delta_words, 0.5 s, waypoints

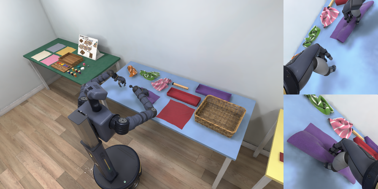R -107 1314 1366, 3 100 4, 66 -5 75, 27, tips 16 18 125, 21 61 126, 4 60 126, -13 57 123, -27 56 109. L -342 1234 1468, -8 100 -3, -92 -8 -39, 10, tips 15 -29 124, 15 -65 125, 6 -43 74, -10 -40 66, -21 -39 59. Base. Camera 1336, -7 69 72, 99 10 0

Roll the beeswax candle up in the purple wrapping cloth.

R right 0 close 15t500522496i499491497m500493497r501495497l500498500 L right 0 open 1t500500500i500500500m500500500r500500500l500500500 B500500500
